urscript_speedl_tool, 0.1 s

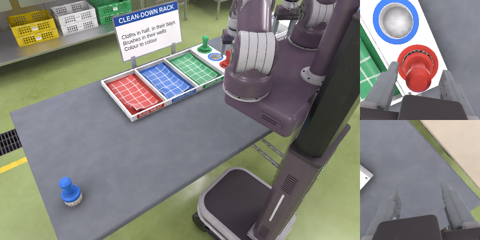R 465 565 1145, 0 100 0, 100 0 3, 62. L 243 665 1142, 0 98 21, 100 0 0, 62. Base. Camera 758, 0 70 72, 100 -1 0

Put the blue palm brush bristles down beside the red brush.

speedl(in_tool([0.000, 0.000, 0.000, 0.00, 0.00, 0.00]), a=5) # right
rq_move(88) # right
speedl(in_tool([-0.002, 0.000, -0.114, 0.00, 0.00, 0.00]), a=5) # left
rq_move(86) # left
set_base([0.000, 0.000, 0.00])
